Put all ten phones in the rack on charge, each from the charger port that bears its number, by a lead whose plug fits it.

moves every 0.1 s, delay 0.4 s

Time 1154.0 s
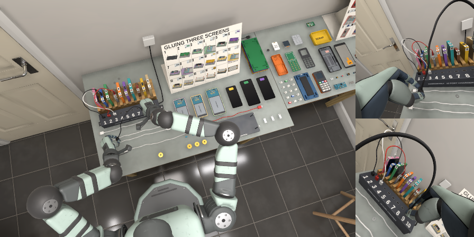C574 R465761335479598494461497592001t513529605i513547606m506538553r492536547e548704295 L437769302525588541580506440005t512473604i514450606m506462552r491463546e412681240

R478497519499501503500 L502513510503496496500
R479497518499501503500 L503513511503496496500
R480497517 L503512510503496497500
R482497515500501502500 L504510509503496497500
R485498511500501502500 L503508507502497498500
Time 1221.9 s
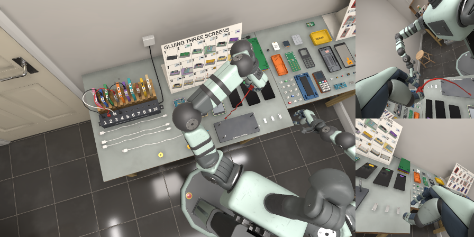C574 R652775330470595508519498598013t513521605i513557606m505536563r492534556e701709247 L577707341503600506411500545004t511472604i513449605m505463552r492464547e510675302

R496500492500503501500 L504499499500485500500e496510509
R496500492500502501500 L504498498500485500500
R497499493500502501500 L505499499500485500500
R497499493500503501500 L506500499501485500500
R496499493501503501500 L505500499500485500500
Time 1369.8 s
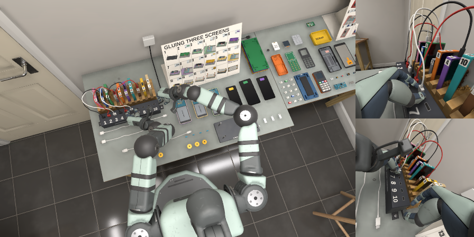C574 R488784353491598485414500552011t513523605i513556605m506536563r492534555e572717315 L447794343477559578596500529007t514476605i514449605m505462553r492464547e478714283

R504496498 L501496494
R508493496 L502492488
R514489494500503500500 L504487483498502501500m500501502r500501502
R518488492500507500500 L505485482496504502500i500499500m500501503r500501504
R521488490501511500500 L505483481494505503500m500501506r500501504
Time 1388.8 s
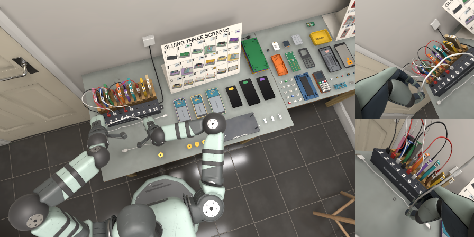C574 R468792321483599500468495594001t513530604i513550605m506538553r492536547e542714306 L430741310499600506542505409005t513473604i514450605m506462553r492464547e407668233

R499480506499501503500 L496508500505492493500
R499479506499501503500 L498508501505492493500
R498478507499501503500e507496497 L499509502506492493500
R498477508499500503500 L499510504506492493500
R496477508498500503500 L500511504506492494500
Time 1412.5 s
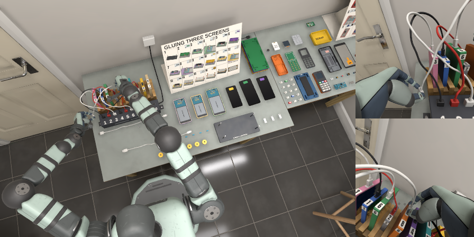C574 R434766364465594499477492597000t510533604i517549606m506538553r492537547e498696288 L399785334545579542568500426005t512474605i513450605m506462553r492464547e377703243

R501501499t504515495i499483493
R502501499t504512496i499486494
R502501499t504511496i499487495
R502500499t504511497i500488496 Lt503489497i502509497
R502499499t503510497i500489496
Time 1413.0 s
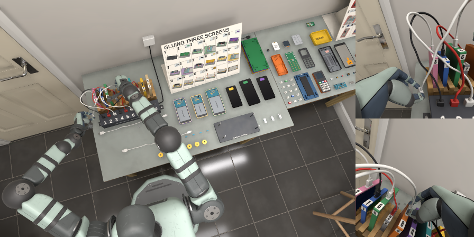C574 R434766364465594499477492597000t510533604i516549606m506538553r492537547e498696288 L399785334545579542568500426005t511474604i513450605m506462553r492464547e377703243

R502498499i501490497
Rt503510497
hold
hold
Ri501492497
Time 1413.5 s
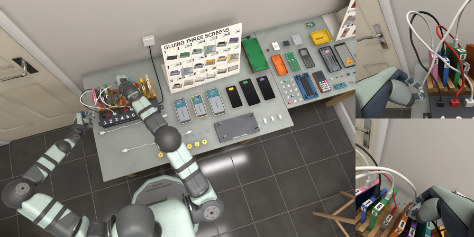C574 R434766364465594499477492597001t511530605i513549606m506538553r492537547e498696288 L399785334545579542568500426005t512474605i514450605m506462553r492464547e377703243

Rr500499500
hold
Rm500500501
Rt501508498r500500501
hold
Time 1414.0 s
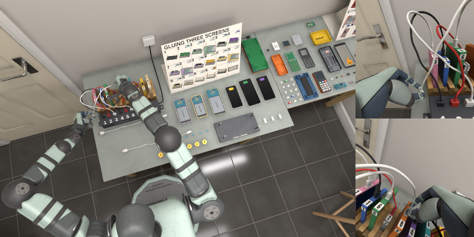C574 R434766364465594499477492597000t512532604i513548605m506538553r492537547e498696288 L399785334545579542568500426005t512474605i514450605m506462553r492464547e377703243

hold
hold
hold
hold
hold
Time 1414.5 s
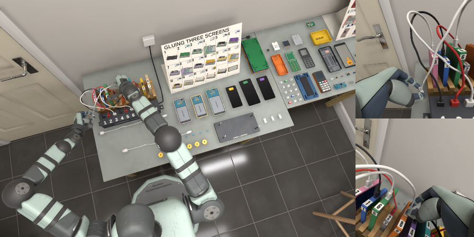C574 R434766364465594499477492597000t512531605i513548605m506538554r492536548e498696288 L399785334545579542568500426005t512474605i514450605m506462553r492464547e377703243

hold
hold
hold
hold
hold
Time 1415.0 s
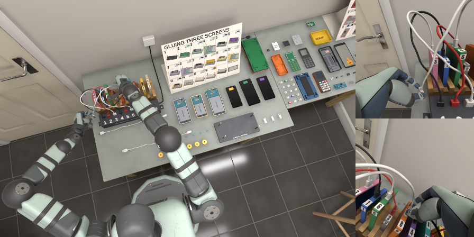C574 R434766364465594499477492597000t512531605i513548605m506538554r492536548e498696288 L399785334545579542568500426005t512474605i514450605m506462553r492464547e377703243

hold
hold
hold
L505497496500498500500i500508498
L510496492500496500500
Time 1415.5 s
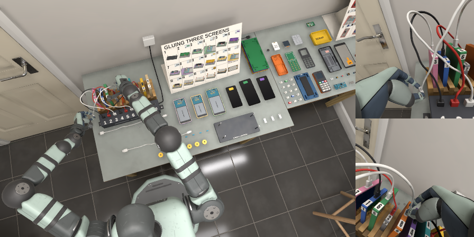C574 R434766364465594499477492597000t512531605i513548605m506538554r492536548e498696288 L399785334545579542568500426005t512474605i514450605m506462553r492464547e377703243

L515493489500493500500
L518492487500491500500
L522493487500490500500t502491497i502510496
L525495487500489500500
L526496490500490500500
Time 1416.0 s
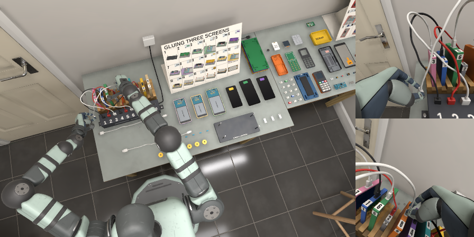C574 R434766364465594499477492597000t512531605i513548605m506538554r492536548e498696288 L401785332544579543570500429004t512473604i513449606m506462553r492464547e378702243

L527498492500492500500
L528500493500494500500i501509497
L528502494500494500500
L527503497500495500500
L525504498500495500500
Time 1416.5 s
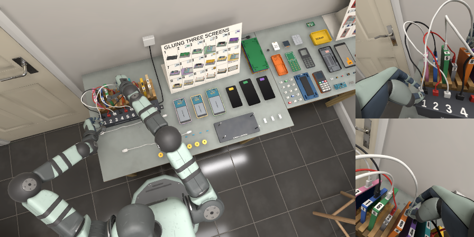C574 R434766364465594499477492597000t512531605i513548605m506538554r492536548e498696288 L414782326535579551582500443005t513473604i514450605m506462553r492464547e388696250

L520504499500496500500
L514503500500497501500
L508501500
hold
Lt500490497
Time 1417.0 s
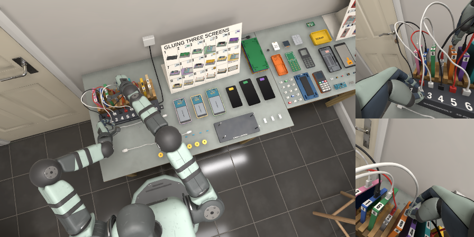C574 R434766365465594499477492597000t512531605i513548605m506538554r492536548e498696288 L426784325531579554587500451005t513473604i513450605m506462553r492464547e403695260

hold
hold
hold
R501498499
hold
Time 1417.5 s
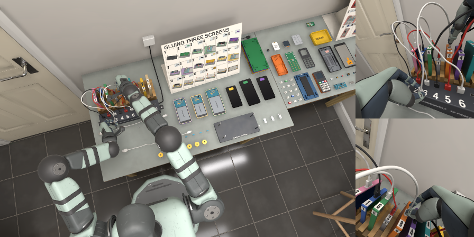C574 R434766364465594499477492597000t512531605i513548605m506538554r492536548e498696288 L428784325529579554588500452005t513473604i513450605m506462553r492464547e406696262

R501497499
R501497499
R501498499499498502500
R501499500497496503500
R501499501496495504500
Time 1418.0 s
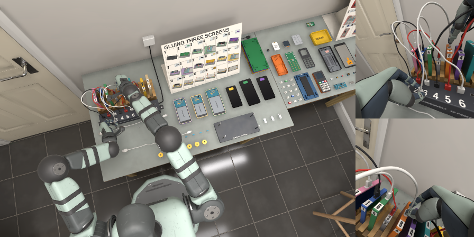C574 R434765365465594499477492597000t512531605i513548605m506538554r492536548e498696288 L428784325529579554588500452005t513473604i513450605m506462553r492464547e406696262

R501499501497495504500
R501500500497496504500
R501500499497496503500
R501500500496495503500
R502499500497495504500
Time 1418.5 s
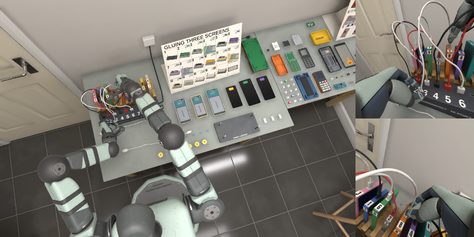C574 R434765365461592493471495596000t512531605i513548605m506538554r492536548e502697291 L428784325529579554588500452005t513473604i513450605m506462553r492464547e406696262

R502500500498497503500
hold
R500499498 Lt500490497
hold
hold
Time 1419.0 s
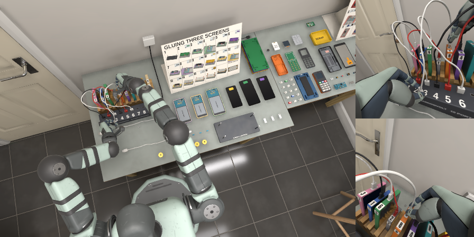C574 R434765365457589485465499593000t512531605i513548605m506538554r492536548e506700294 L428784325529579554588500452005t513473604i513450605m506462553r492464547e406696262

hold
hold
R501499499500502500500
R501500499500504500500
R500500498500505500500
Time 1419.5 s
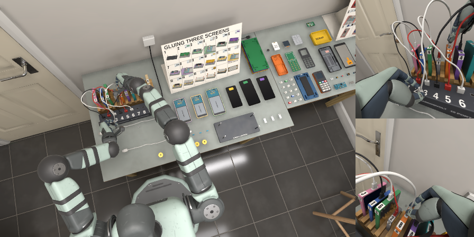C574 R434765365456589484464499593000t512531605i513548605m506538554r492536548e506700294 L428784325529579554588500452004t512473604i513449605m506462553r492464547e406696262

R500500498500504500500
R501499499500503500500
hold
hold
hold
hold
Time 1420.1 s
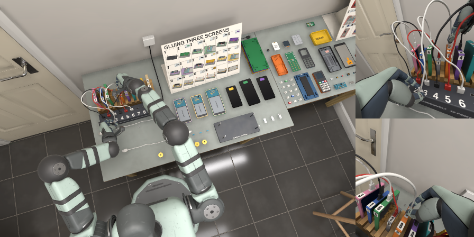C574 R434765365456589487470499595000t512531605i513548605m506538554r492536548e505699293 L428784325529579554588500452004t512473604i513449605m506462553r492464547e406696262

hold
R501500498
hold
R500501498
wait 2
R501501499
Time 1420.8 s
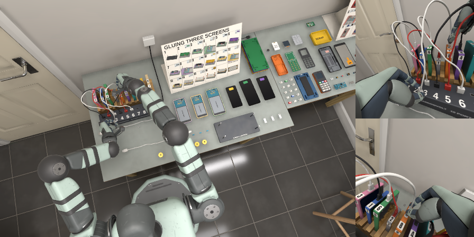C574 R434766365456589487471499596000t512531605i513548605m506538554r492536548e504699293 L428784325529579554588500452004t512473604i513449605m506462553r492464547e406696262

hold
R501502499
hold
R501502499
R501499499
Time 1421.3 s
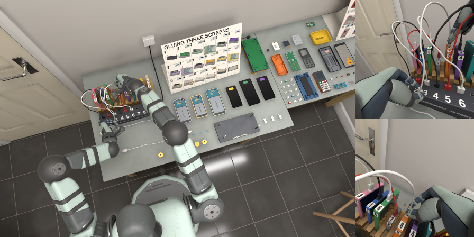C574 R434766365456589487471499596000t512531605i513548605m506538554r492536548e504699293 L428784325529579554588500452004t512473604i513449605m506462553r492464547e406696262

hold
hold
hold
hold
hold
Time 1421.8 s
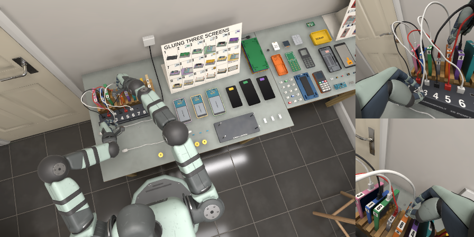C574 R434766365456589487471499596000t512531605i513548605m506538554r492536548e504700293 L428784325529579554588500452004t512473604i513449605m506462553r492464547e406696262

R501500498t502512496i502490497
R501501498t502513495i502489496m500500499r500500499
R501502498
Ri502488496
R501502499
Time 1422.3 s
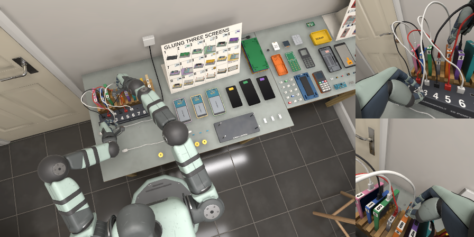C574 R434766365456589487471499596000t512531605i513548605m506538554r492536548e504700293 L428784325529579554588500452004t512473604i513449605m506462553r492464547e406696262

R500503499
Ri501488495
R501503498
R501503498
hold
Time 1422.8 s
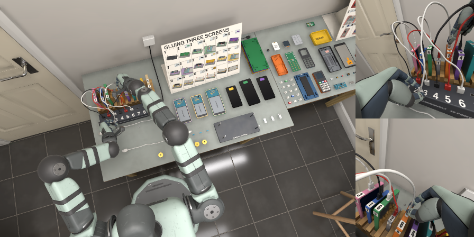C574 R434766365455589488471499596000t512532604i515548606m506538553r492536547e504700293 L428784325529579554588500452004t512473604i513449605m506462553r492464547e406696262

hold
hold
R501504498t502516494i503484494
Rt502519492i503482492
R500505498i502481492
R500505499
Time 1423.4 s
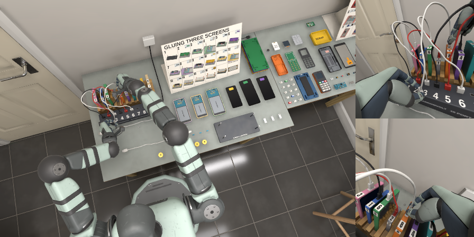C574 R434767365455589488471499596000t512532604i514548605m506538553r492536547e504700293 L428784325529579554588500452004t512473604i513449605m506462553r492464547e406696262

R501506499
R501506498
R501506498
hold
R501506498
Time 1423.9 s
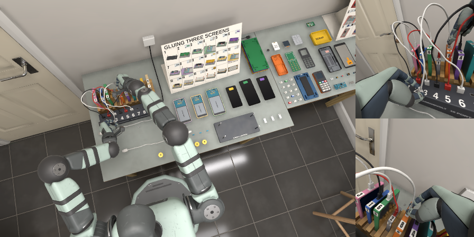C574 R434767365455589488471499596000t513532604i513548605m506538553r492536547e504700294 L428784325529579554588500452004t512473604i513449605m506462553r492464547e406696262

hold
R501507498
hold
hold
hold
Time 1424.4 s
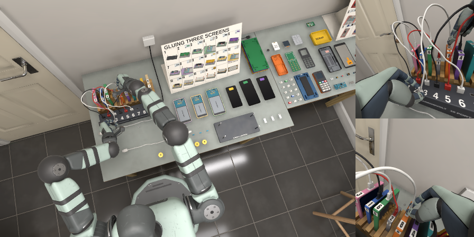C574 R434767365455589488471498596000t513532604i513548606m506538553r492536547e504700294 L428784325529579554588500452004t512473604i513449605m506462553r492464547e406696262

Rt503524489i505476488
R500507498t503526488i505475487
R500508497t503526487i505474486
R501508497
hold
R501508498
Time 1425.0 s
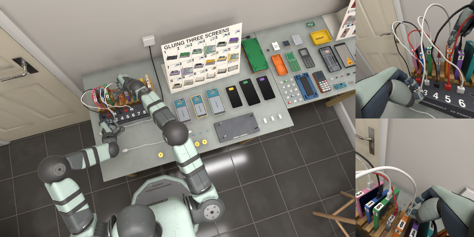C574 R434767365455589488471498596000t513533604i513548605m506538553r492536547e504701294 L428784325529579554588500452004t512473604i513449605m506462553r492464547e406696262

hold
hold
R501509497
hold
hold
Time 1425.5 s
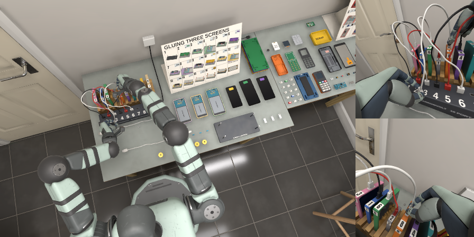C574 R434767365455588488471498596000t513533604i514548606m506538552r492536547e504701294 L428784325529579554588501452004t512473604i513449605m506462553r492464547e406696262

R500508498
hold
hold
R501508498
R501509498
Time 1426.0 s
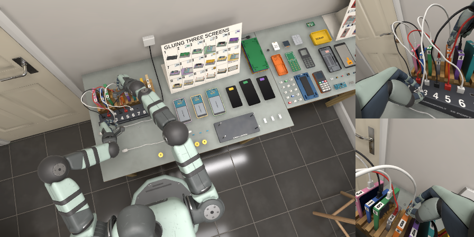C574 R434768365455589488471498596000t513533604i514548606m506538552r492536547e504701294 L428784325529579554588500452004t512473604i513449605m506462553r492464547e406696262

hold
hold
hold
hold
R500501499
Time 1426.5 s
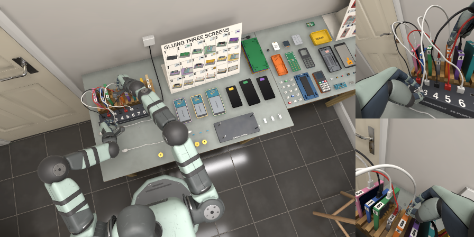C574 R434768365455589488471498596000t513533604i514548606m506538552r492536547e504701294 L428784325529579554588501452004t512473604i513449605m506462553r492464547e406696262

R500501498
R500501498t502519492i503481491m500499502r500500502
R501500498t501507498i501491497m500499504r500498505
R501500498t500495500i499503500m499499509r500498507
Rt500490500i499508500m499499507r500499505
Rt500490500i499509500m499500506r500500504
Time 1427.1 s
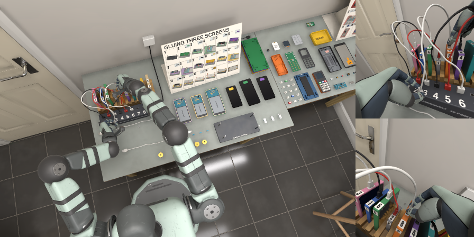C574 R434768365456589488471499596000t513533604i514548606m506538552r492536547e504701294 L428784325529579554588500452004t512473604i513449605m506462553r492464547e406696262

Ri499507499m500500505r500500502
Rt500498500i500502500m500501505
Ri500499500m500501506
Rm499501506
Rm499502506
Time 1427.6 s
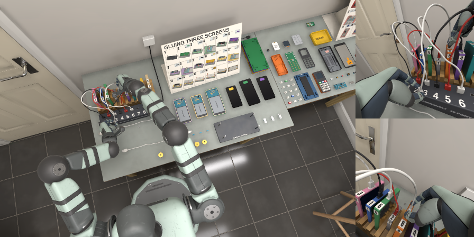C574 R434767365456589488471499596010t512523604i513556606m505536558r492534555e504700294 L428784325529579554588500452004t512473604i513449605m506462553r492464547e406696262

hold
hold
R502500500
R503497500
R505494501
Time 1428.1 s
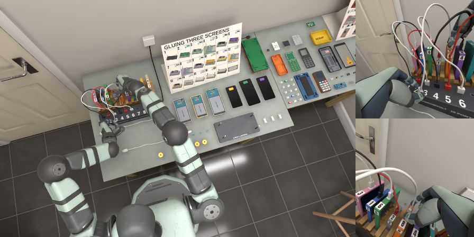C574 R434768365456589487471499596011t512523604i513556605m505537565r492534556e504700294 L428784325529579554588500452004t512473604i513449605m506462553r492464547e406696262

R506489502m500501501
R506486503
R504483505
R502480506m500499497
R500479506m500498497
R500479506m500499497
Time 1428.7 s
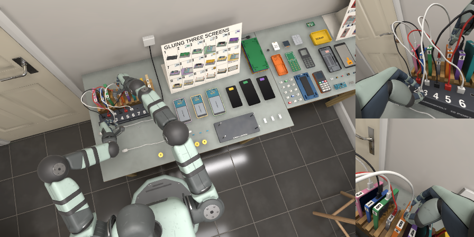C574 R436765366456589487471499596012t512523604i513556605m505538566r492534556e506699293 L428784325529579554588500452004t512473604i513449605m506462553r492464547e406696262

R499481506
R500483505
R500487503m500500499
R500490501
hold
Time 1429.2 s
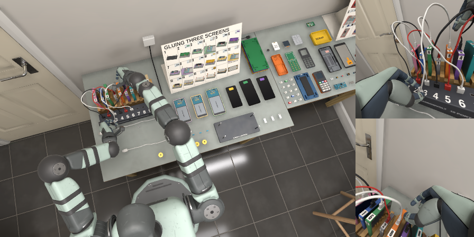C574 R436756369456589487471499596011t512523604i513555605m505537564r492534556e506698293 L428784325529579554588500452004t512473604i513449605m506462553r492464547e406696262

hold
hold
R502492498 L499499498501498500500
R504485498 L497498497502496500500
R506477497 L496498495502494500500
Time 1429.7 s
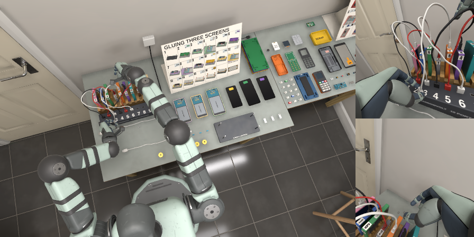C574 R435750371456589487471499596011t512522604i513555605m505537563r492534556e506699294 L428784325529579554588500452004t512473604i513449605m506462553r492464547e406696262

R508473494 L495497495503491500500
R512474487501497499500 L493497494504489500500
R515477480502494498500 L492496494504489499500
R518482472502493497500 L492496494504489499500e517500506
R519487467502492497500 L492497494504488500500e525497506
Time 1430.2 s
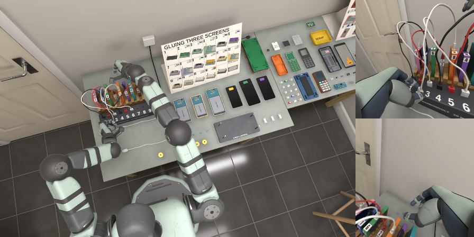C574 R437742371456589487471499596011t512522604i513555605m505537563r492534556e507695292 L426784324525577559591502459004t512473604i513449605m506462553r492464547e409696263

R518494465502489496500 L492497494505488500500e529497505
R517500466503487495500 L492498494505488500500e528497504
R516503467503486495500 L491498494504488500500e527498503
R516505467503486495500 L491498494504488500500e525499503
R514507468503486495500 L491498494504488499500
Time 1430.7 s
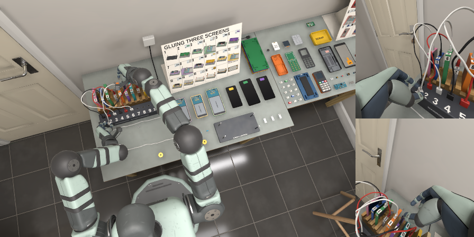C574 R446735357462591485458497591011t512522604i513555605m505537562r492534556e516679283 L421782322513572568598503479004t512473604i513449605m506462553r492464547e419695266

R511508469503486495500 L492497495504488499500e518502502
R509511472503486495500 L491498494504488500500e521501501
R507514475503486495500 L491497494504488500500
R505521478503486495500 L491497494504488500500
R503528480503486495500 L491497495504488499500
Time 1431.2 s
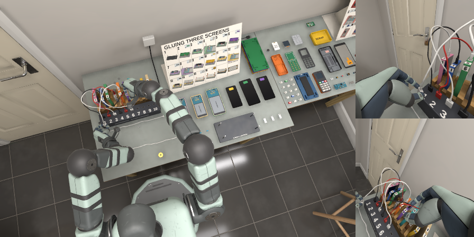C574 R454738341474595483437497578011t512522604i513555605m505537562r492534556e521670274 L416781319498567574600503500004t512473604i513449605m506462553r492464547e430694267

R502531483503487496500 L491498495504489500500
R501531486503489496500 L493498495503490500500e509503501
R500526488502491497500 L495498496503493500500e512500500
R500519491501493498500 L497497497502495500500
R500510495 L498498498501497500500
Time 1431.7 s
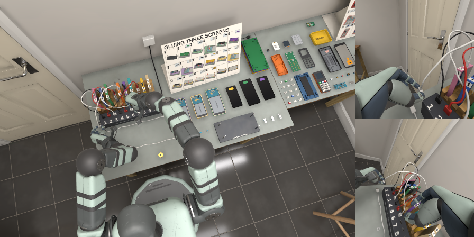C574 R457748331485598484421498561011t512522604i513555605m505537562r492534556e521670273 L412780317484562577598501520004t512473604i513449605m506462553r492464547e435695268

hold
hold
hold
hold
hold
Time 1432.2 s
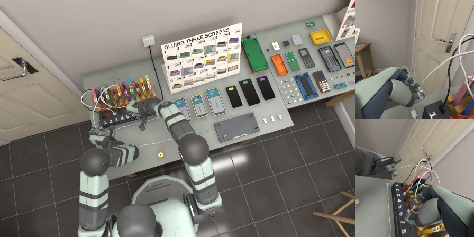C574 R457759327491598485414500551011t512522604i513555605m505537562r492534556e517672276 L409779316476559577596500529004t512473604i513449605m506462553r492464547e439696268

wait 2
B500497500
R500499499 B499488500
B498475500
R504499500500500500500 B497463500
B496452499
B495444499
L502499499 B495439499
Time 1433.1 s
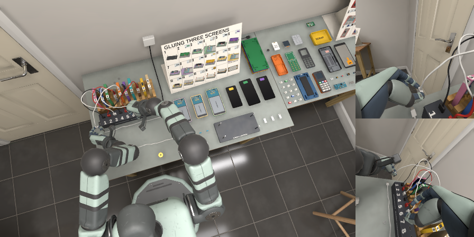C574 R458758327491598485414500551011t512522604i513555605m505537562r492534556e519672276 L410779316476559577596500529004t512473604i513449605m506462553r492464547e441696268

B495438500
B496440500
B496445499
B496453499
B497464499
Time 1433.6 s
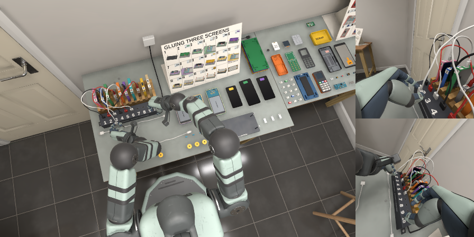C574 R487758333491598485414500552011t512522604i513555605m505537562r492534556e550672282 L439779322476559577596500529004t512473604i513449605m506462553r492464547e472696275

B498476500
B499489500
hold
hold
hold
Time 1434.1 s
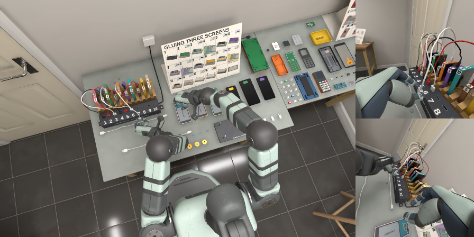C574 R511758339491598484414500552011t512522604i513555605m505537562r492534556e569672287 L463779328476559577596501529004t512473604i513449605m506462553r492464547e491696279

hold
hold
hold
hold
hold
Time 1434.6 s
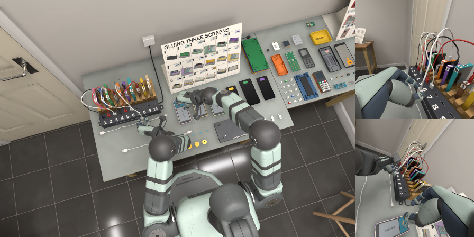C574 R512758339491598485414500552011t512522604i513555605m505537562r492534556e572672287 L464779328476559577596500529004t512473604i513449605m506462553r492464547e494696280

R498503501 L500501502
R498507505 L501502506
R496512509 L502504510
R494515512 L502506513
R492518514 L501506515
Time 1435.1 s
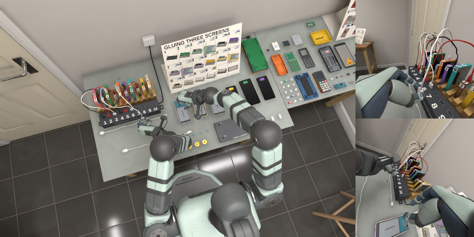C574 R512758339491598485414500552011t512522604i513555605m505537562r492534556e572672287 L465779328476559577596500529004t512473604i513449605m506462553r492464547e494696280

R492521515 L500507516
R492522515 L499507516501501500500
R492521516 L498508516
R492521516 L497508516
R492520515501500500500 L497509515
